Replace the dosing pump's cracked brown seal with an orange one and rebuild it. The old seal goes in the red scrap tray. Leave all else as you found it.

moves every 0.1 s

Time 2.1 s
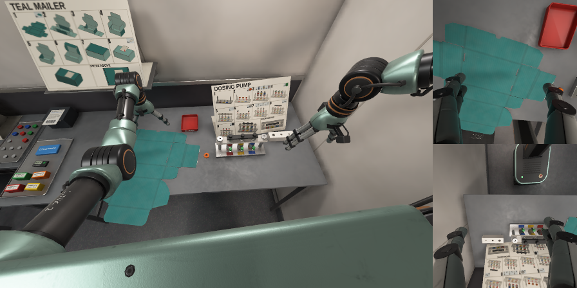C557 R575610323500600500401500488126t500425646i512574647m488574647e617505273 L420648374499600500599501512126t500575645i512426647m488426647e430593294 E493557

R500499498 L499499498
B497502505
B488508519
B476516537
B466523552
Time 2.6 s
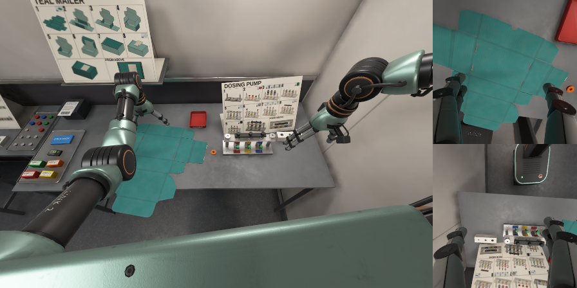C557 R574611322499600499401499488126t500425646i512574647m488574647e615505270 L419648372498600499599502512126t500575645i512426647m488426647e427593291 E493557

B460526560
B459527562
L501498498 B462525558
B468521549
B479513534
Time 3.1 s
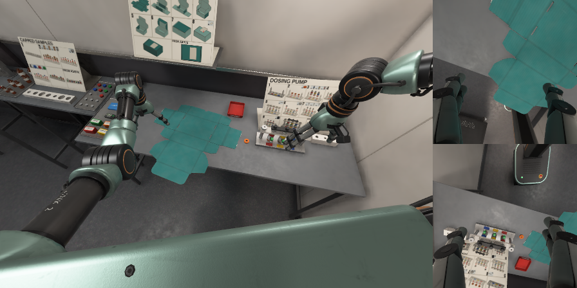C557 R576609324501600500401501488126t500425646i512574647m488574647e620505275 L421648374500600500599500512126t500575645i512426647m488426647e434593298 E493557

B491505515
hold
hold
hold
hold
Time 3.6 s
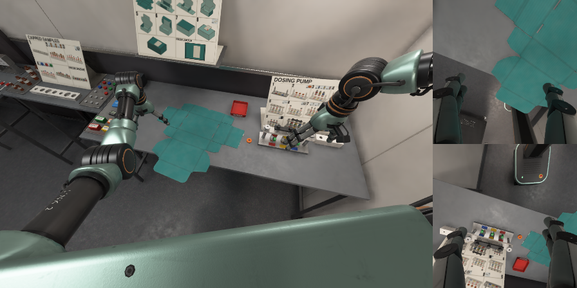C557 R575610323500600499401500488126t500425646i512574647m488574647e616504272 L420648373499600500599501512126t500575645i512426647m488426647e429592293 E493557

hold
hold
hold
hold
hold
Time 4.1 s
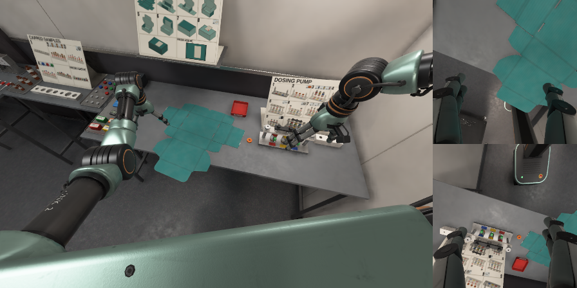C557 R575610323500600500401500488126t500425646i512574647m488574647e617505274 L420648374499600500599501512126t500575645i512426647m488426647e430593295 E493557

R500499499
R499494497e498494501 L499494498e500494501
R499486497e498486502 L499486497e500486501
R500481497e498480503 L499481497e500480501
R500482498e497480503 L499483497e500479502
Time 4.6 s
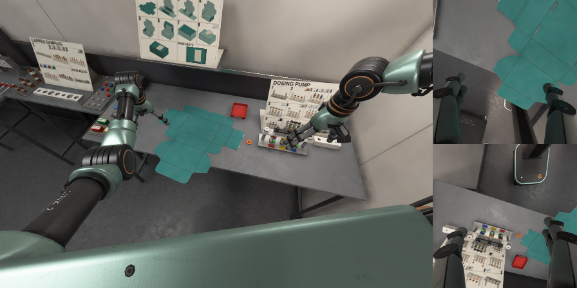C557 R575610323500600500401500488126t500425646i512574647m488574647e617506273 L420648374499600500599501512126t500575645i512426647m488426647e430594294 E493557

R500490498e497487503 L499490498e500486502
hold
hold
hold
hold
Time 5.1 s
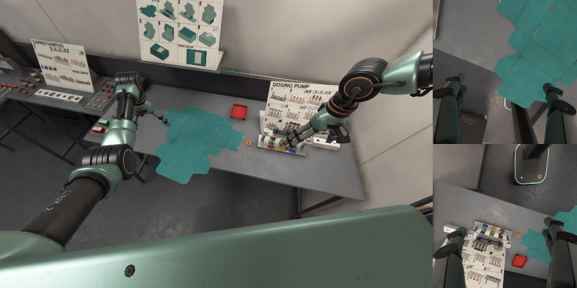C557 R575610323500600500401500488126t500425646i512574647m488574647e617505273 L420648374499600500599501512126t500575645i512426647m488426647e430593294 E493557

hold
hold
R498499498500500501500
R496500498500500503500
R493501498500501505500
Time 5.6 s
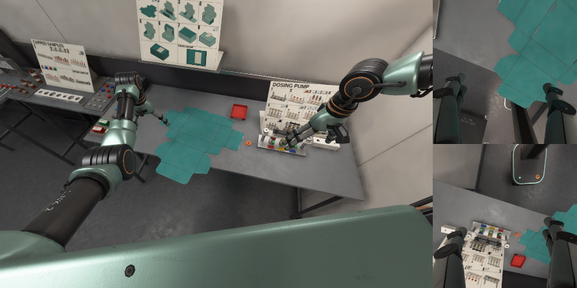C557 R574610323497600500401497488126t500425646i512574647m488574647e618506273 L420648374499600500599501512126t500575645i512426647m488426647e430593294 E493557

R490502497500501506500
R487503496500501508500
R484503497500501510500
R481502497501502513500
R479501498501502514500
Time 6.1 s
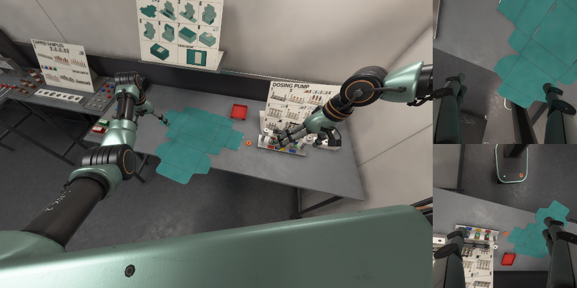C557 R566612323481598500402481490126t500425646i512574647m488574647e623512272 L420648374499600500599501512126t500575645i512426647m488426647e430593294 E493557

R477501498501502515500
R475500499501503517500
R473497500502504519500
R472495501502505520500
R472492502503505521500
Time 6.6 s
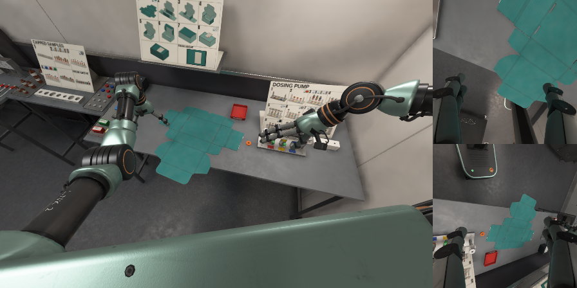C557 R550611324447585505415447496126t500425646i512574647m488574647e629524268 L420648374499600500599501512126t500575645i512426647m488426647e430593294 E493557

R472490504503506522500
R473487506503507522500
R475485509504509523500
R477482511504511524500
R481480512504511524500e506547483
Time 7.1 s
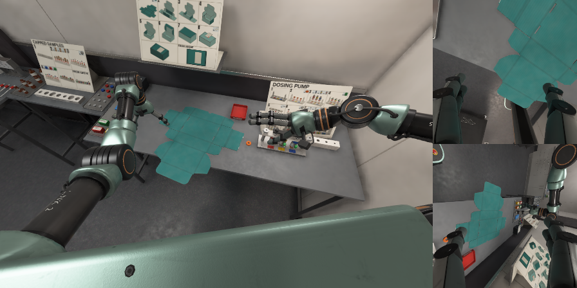C557 R535602330419554522445416503126t500425646i512574647m488574647e634544262 L420648374499600500599501512126t500575645i512426647m488426647e430593294 E493557

R486480513504512523500
R489479515504514523500
R493479516503515522500
R498480517502516522500
R502482518501517522500
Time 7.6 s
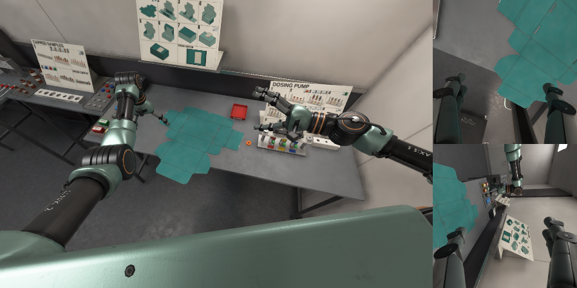C557 R531592340413519545482402507126t500425646i512574647m488574647e634568254 L420648374499600500599501512126t500575645i512426647m488426647e430593294 E493557

R507486517500518520500
R511488517499519520500
R513493516497518519500
R515497515496518518500
R516500514495518517500
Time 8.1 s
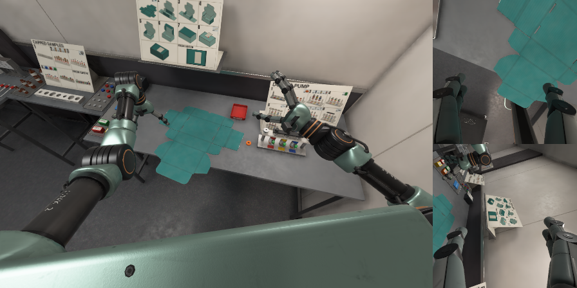C557 R539587352433491574525404511126t500425646i512574647m488574647e624591244 L420648374499600500599501512126t500575645i512426647m488426647e430593295 E493557

R516505511493517516500
R515509509492516516500
R514513507491515515500
R512516505490514514500
R509518503490512513500
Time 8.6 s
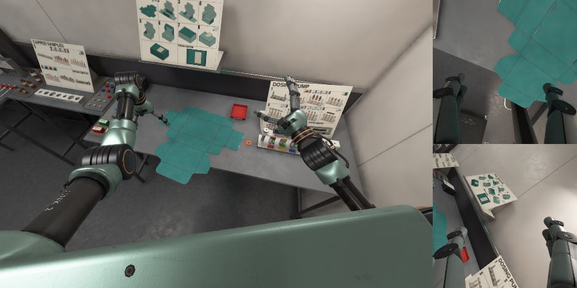C557 R547594358461490591555418515126t500425646i512574647m488574647e607609235 L420648374499600500599501512126t500575645i512426647m488426647e430593295 E493557

R507520501489511513500
R504520499488509512500
R500520498489508511500
R497520497489507511500
R495519496489505510500
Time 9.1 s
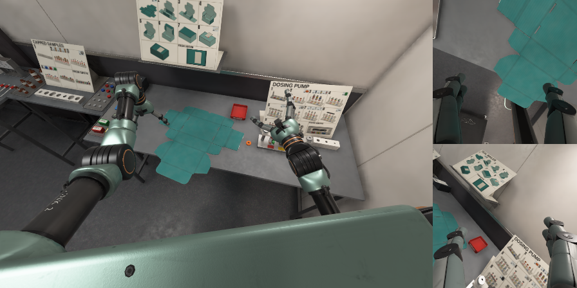C557 R548605358476502597573434519126t500425646i512574647m488574647e588620227 L420648374499600500599501512126t500575645i512426647m488426647e430593295 E493557

R493518496490503510500
R492517495491503509500
R491514495491502508500
R490512495492501508500
R490510495493501508500
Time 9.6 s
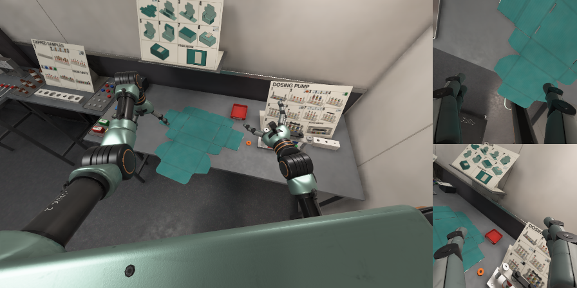C557 R543615356479516597585453526126t500425646i512574647m488574647e574624224 L420648374499600500599501512126t500575645i512426647m488426647e430593295 E493557

R490509495494501507500
R491507495495500505500
R492506496496499504500
R494504497497499504500
R495503497497500503500
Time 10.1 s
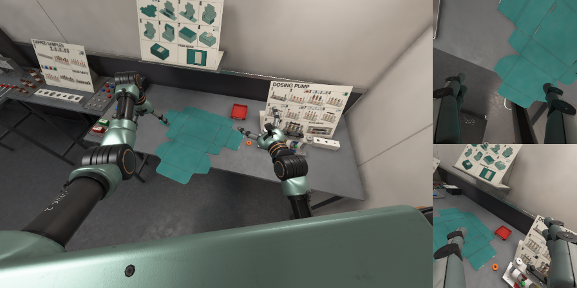C557 R539619355477521595588463529126t500425646i512574647m488574647e565625222 L420648374499600500599501512126t500575645i512426647m488426647e430593295 E493557

R497501498
hold
R500499499500500501500
hold
hold
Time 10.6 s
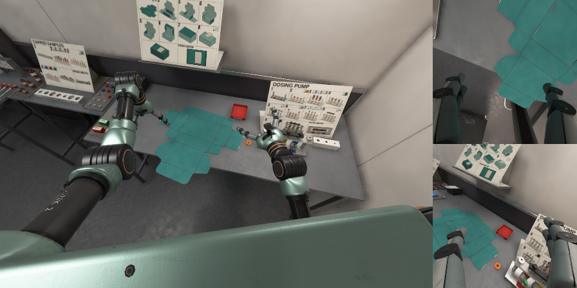C557 R538619354477522595589465529126t500425646i512574647m488574647e563625222 L420648374499600500599501512126t500575645i512426647m488426647e430593295 E493557

R500499498
R500500499t500503500i500497500m500497500 L501499499500501500500t500497500i500504500m500504500
R499507504497500499500t500512500i500489500m500489500 L504501498500506500500t500488500i500512500m500512500
R498517510494500498500i500488500m500488500 L507503498500514500500t500488500i500512500m500512500
R497528516491501497500t500510499i500489499m500489499 L512507497500523500500t500490500i500511500m500511500
R495537521487501497500t500507499i500490499m500490499 L516508497500530500500t500493500i500511500m500511500
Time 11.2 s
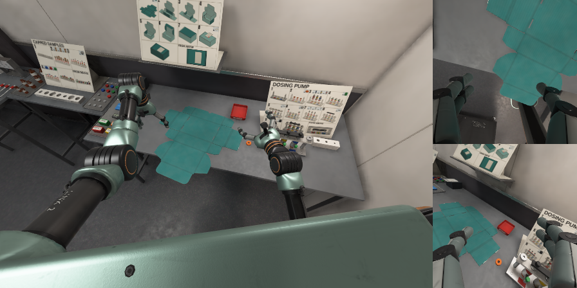C557 R538627359479530593588465532106t500437646i512561647m488561647e560627227 L423650373499600500600501492106t500563646i512439647m488439647e432594294 E493557

R493541524485501497500t500506500i500489500m500489500 L518509496500534500500t500494500i500511500m500511500
R491540524484500496500t500506500i500488500m500488500 L519508495500535500500t500494500i500511500m500511500
R488539522482500496500t500506500i500487500m500487500 L518508494500534500500t500494500i500511500m500511500
R486540522480499496500t500508500i500488500m500488500 L518507494500535500500t500493500i500511500m500511500
R484539520478498495500t500508500i500488500m500488500 L517507495500534500500t500492500i500511500m500511500
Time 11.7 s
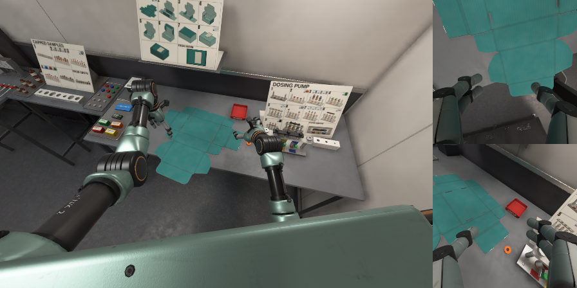C557 R532651372482559578586471542079t500447645i512543646m488543646e551628247 L433655371499600500575501433081t500553646i512456647m488456647e438597292 E493557

R481539519476498495500t500509500i500488500m500488500 L518507495500534500500t500491500i500512500m500512500
R477533516475497494500t500509500i500489500m500489500 L518506494500533500500t500491500i500512500m500512500
R473526512474495494500t500509500i500495500m500495500 L519507493500534500500t500491500i500505500m500505500
R471514505475494493500t500510500i500496500m500496500 L518506494500534500500t500491500i500505500m500505500
R471505499475494492500t500512500 L518506494500534500500t500489500
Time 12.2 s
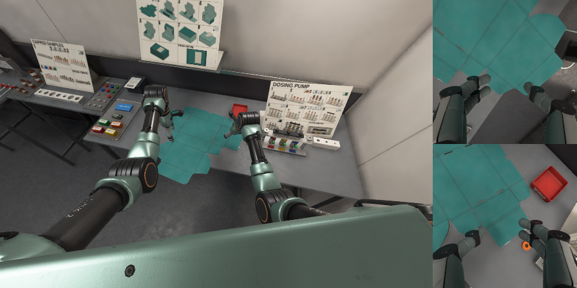C557 R519668379486590541579485559053t500461646i512531647m488531647e540620275 L443659368499600501519501402055t500540646i512468647m488468647e444601288 E493557

R473495494475493491500t500507499i500493499m500493499 L518506493500534500500t500497499i500504499m500504499
R475487491476492490500t500502500i500499500m500499500 L518505493500534499500t500487497i500512497m500512497
R482484490481494492500t500505499i500497499m500497499 L515504494500528499500t500498500i500501500m500501500
R490484490486496493500t500502500i500502500m500502500 L511502495500520500500t500489498i500506499m500506499
R497489493492497496500 L507500497500511500500t500501501i500495501m500495501
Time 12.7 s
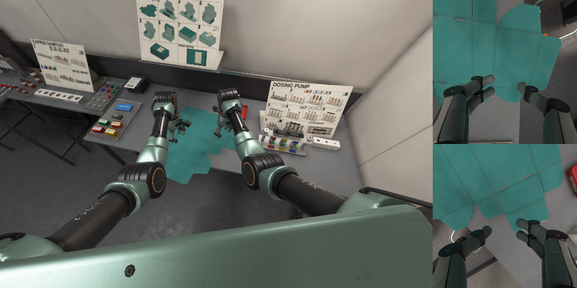C557 R508664374499600503571499571040t500470645i512527646m488527646e531603295 L452662366501600501465501406037t500529645i512475646m488475646e450602286 E493557

hold
Li500495501m500495501
hold
R500499499 L500499498
hold
R500499498
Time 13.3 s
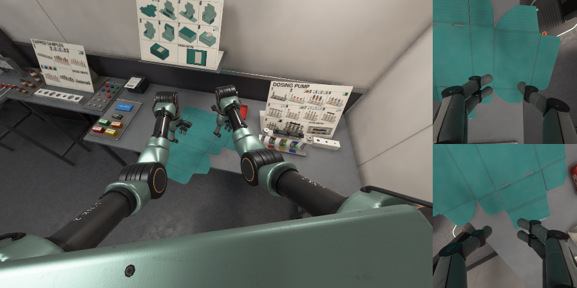C557 R508663374500600500570500572042t500470645i512529646m488529646e530602296 L452662366501600501462501407041t500530645i512471647m488471647e450602286 E493557

R500498497
hold
hold
hold
R500490499 L500490499
R500481500 L500482499
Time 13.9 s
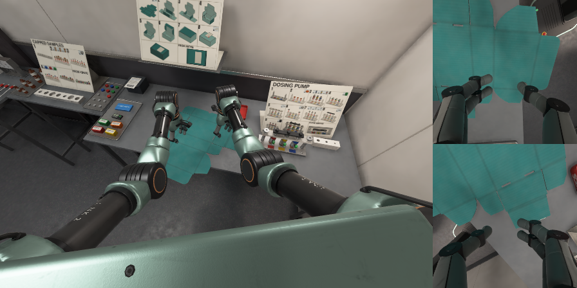C557 R508661373500600500570500572042t500469645i512529646m488529646e530602296 L452661366501600500462501407042t500530645i512471647m488471647e450602286 E493557

R500481500 L500480498
R501485498 L500484497
R501491498499501500500 L500491498
hold
R501499500500500500500
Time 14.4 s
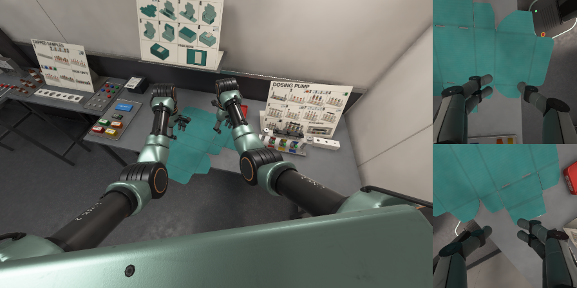C557 R508655374500600500570500571042t500469645i512529646m488529646e530601297 L452655366501600501462501407042t500530645i512471647m488471647e451602286 E493557

hold
hold
L500498498
B500497497
R500499498 B502488489
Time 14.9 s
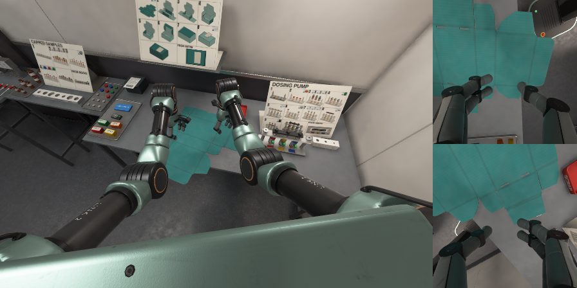C557 R508655374500600500570500571042t500469645i512529646m488529646e530601297 L452655366501600501462501407042t500530645i512471647m488471647e451602286 E493557

B505475478
B507462467
B508453459
B510444451
B510441448
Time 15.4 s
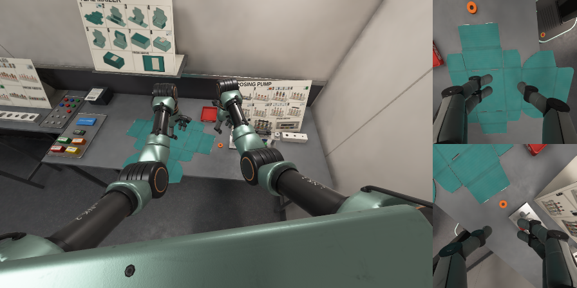C557 R509655373500600500570500571042t500469645i512529646m488529646e525601295 L453655366501600500462501407042t500530645i512471647m488471647e447602283 E493557

B510439446
B509440447
B508444450
B507453457
B507463467
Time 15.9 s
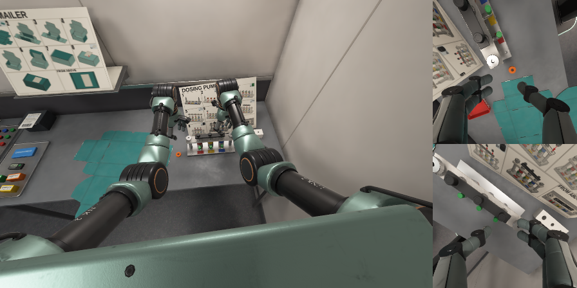C557 R507655373499600500570501571042t500469645i512529646m488529646e525602295 L451654365500600500462500407042t500530645i512471647m488471647e446602284 E493557

B505475478
B502488489
hold
hold
hold
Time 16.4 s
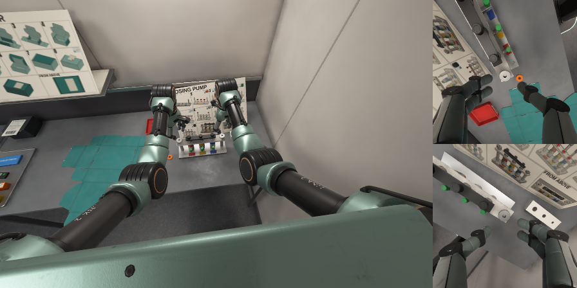C557 R508655373500600500570500571042t500469645i512529646m488529646e530602297 L452655366501600501462501407042t500530645i512471647m488471647e452602286 E493557

hold
hold
hold
hold
hold
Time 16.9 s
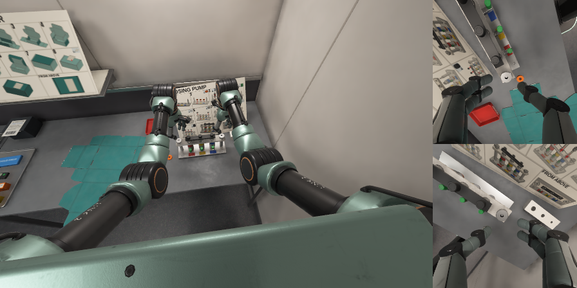C557 R508655373500600500570500571042t500469645i512529646m488529646e529601296 L452655366501600500462501407042t500530645i512471647m488471647e450602286 E493557

hold
R497508498t500501500i500499500m500499500 L496508497t500498500i500502500m500502500
R496518499500499500500t500502500 L495519496t500497499
R495527500t500511498i500492499m500492499 L495528496500499500500t500491498i500507499m500507499
R494530500t500503500i500498500m500498500 L495531496t500497499i500503499m500503499
